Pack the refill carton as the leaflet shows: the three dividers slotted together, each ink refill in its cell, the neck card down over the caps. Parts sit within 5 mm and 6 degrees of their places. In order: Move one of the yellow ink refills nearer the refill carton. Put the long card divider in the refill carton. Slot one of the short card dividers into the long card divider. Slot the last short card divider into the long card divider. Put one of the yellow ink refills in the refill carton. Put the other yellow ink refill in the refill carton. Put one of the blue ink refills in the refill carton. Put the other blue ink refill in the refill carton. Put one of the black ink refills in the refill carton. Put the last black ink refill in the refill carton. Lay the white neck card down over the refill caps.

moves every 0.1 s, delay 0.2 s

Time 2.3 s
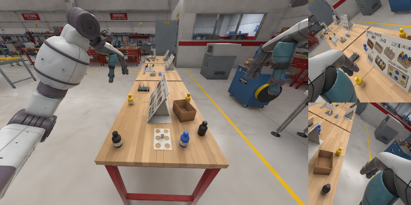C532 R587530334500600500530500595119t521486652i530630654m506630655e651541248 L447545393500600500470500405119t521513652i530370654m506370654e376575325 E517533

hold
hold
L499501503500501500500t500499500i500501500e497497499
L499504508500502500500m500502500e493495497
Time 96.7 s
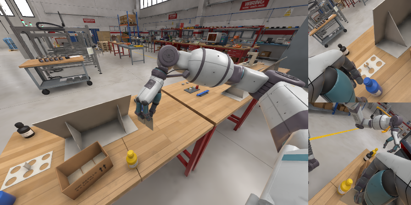C534 R491575337495600499431496428000t521549653i530566654m506568654e616545345 L353592266501600499540499408029t522465652i530416654m506415654e364600148 E466534

L494489522501495501500t500500501i500502500m500502500
L496491515501497501500t500498500i500502500m500501500
Lt500493498i500505499m500503499
L499498502t499500500i500499500m500499500
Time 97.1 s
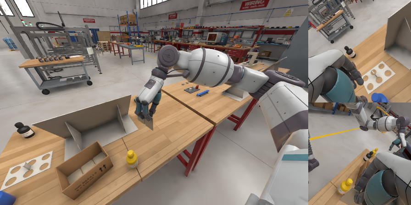C534 R491576337495600499431496428000t521549653i530566654m506568654e616545345 L350587276500600500547499411027t522465653i530418654m506417654e359598159 E466534

Lt500503501i500499501m500501501
Li500498501m500500501
hold
Le498493495
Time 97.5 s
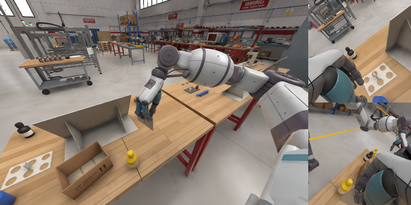C534 R491575337495600499431495428000t521549653i530566654m506568654e616545345 L350586277500600500547500411027t521465653i530418655m506418655e359598160 E466534

Le493480486
Le490468479
Le490464477
L500499500e492463478
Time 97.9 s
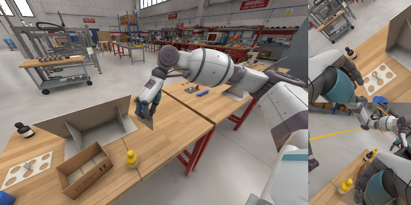C534 R491575337495600498431495428000t521549653i530566654m506568654e616545345 L350586277500600500546500411027t522466653i530418655m506418655e357591156 E466534

Le493463480
Le494464482
Le495466484
Le496468486
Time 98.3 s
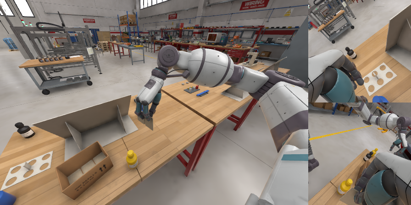C534 R491576337495600498431495428000t521549653i530566654m506568654e616545345 L350586277500600500546500411027t522466653i530418655m506418655e353576148 E466534

Le497470488
Le498472489
Le498473491
Le499477492
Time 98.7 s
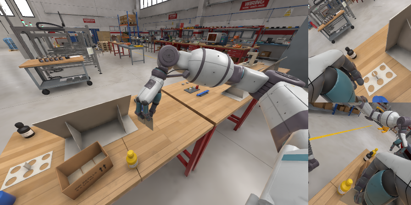C534 R491575337495600499431495428000t521549653i530566654m506568654e616545345 L350586277500600500546500411027t522466653i530418655m506418655e352565144 E466534

Le499480494
Le500482495
Le500485496
Le500485496
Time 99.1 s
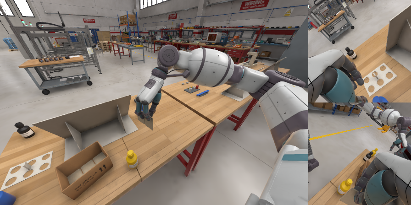C534 R491575337495600498431495428000t521549653i530566654m506568654e616545345 L350586277500600500546500411027t522466653i530418655m506418655e351556141 E466534

Le500487496
L500500500e500489497
Le500488497
hold
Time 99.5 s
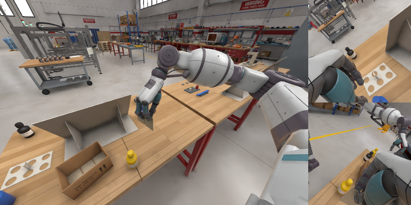C534 R491575337495600498431495428000t521549653i530566654m506568654e616546345 L350586277500600500546500411027t522466653i530418655m506418655e351552140 E466534

Le500492500
hold
hold
hold
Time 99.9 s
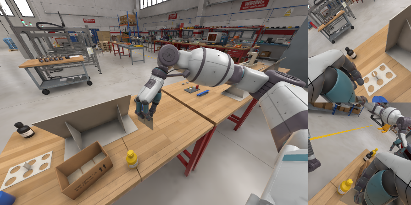C534 R491575337495600499431495428000t521549653i530566654m506568654e616545345 L350586277500600500546500411027t522466653i530418655m506418655e351548139 E466534

B498500500
B489500500
B474500500
B460500500
B454500500
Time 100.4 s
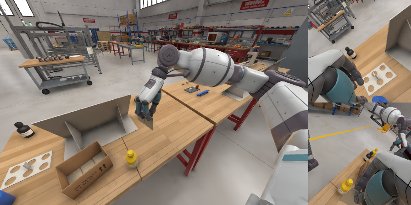C534 R491575336495600498431495428000t521549653i530566654m506568654e618545342 L350586276500600500546500411027t522466653i530418655m506418655e353547137 E466534

B459500500
B474500500
hold
hold
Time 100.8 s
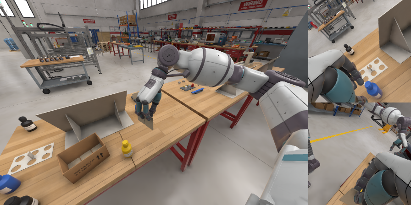C534 R491574337495600499431496428000t521549653i530566654m506568654e616546346 L350585277500600501546501411027t522466653i530418655m506418655e351548140 E466534

hold
hold
hold
hold
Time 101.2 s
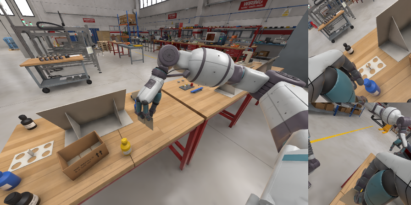C534 R491575336495600498431495428000t521549653i530566654m506568654e617545343 L350586276500600500546500411027t522466653i530418655m506418655e352547138 E466534

hold
hold
hold
hold
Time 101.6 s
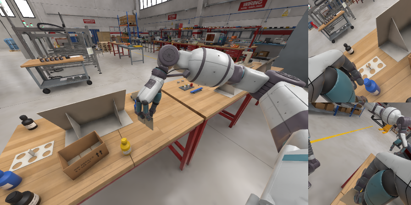C534 R491575337495600499431495428000t521549653i530566654m506568654e616545345 L350586277500600500546500411027t522466653i530418655m506418655e351548139 E466534

L504500502501499499500
L508501507501498499500t500499500i500501500m500501500
L514504515502497497500
L520507523503495496500
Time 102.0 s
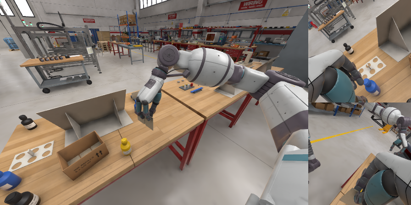C534 R491575337495600499431495428000t521549653i530566654m506568654e616545345 L351586278501600501547500412027t522466653i530418655m506418655e351548141 E466534

L525509530504493495500i500501500m500501500
L528510534505492494500t500499500
L529509535505492493500i500501500m500501500
L529508535506492493500e493517536
